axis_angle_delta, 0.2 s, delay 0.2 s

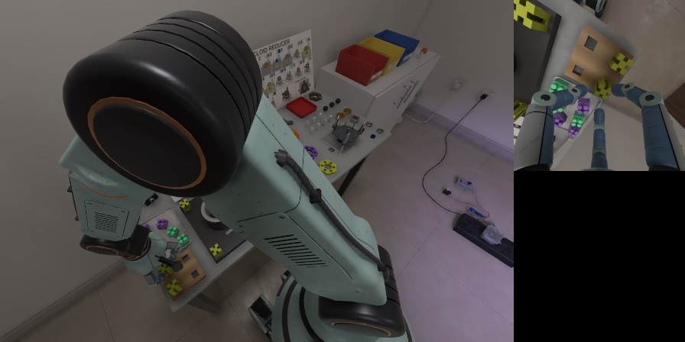R 308 274 86, 0 -1 -100, 0 100 -1, 42, tips 0 -29 146, 25 14 147, -25 14 147. Base. Camera 31 164 710, 46 -38 -80, -63 -78 0

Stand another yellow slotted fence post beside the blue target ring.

position: 0.0 -0.1 -0.5; rotation: 0.99 -0.09 0.08 0.1; index: 0.0 0.0 0.0; middle: 0.0 0.0 0.0
base: 0.0 0.0 0.0
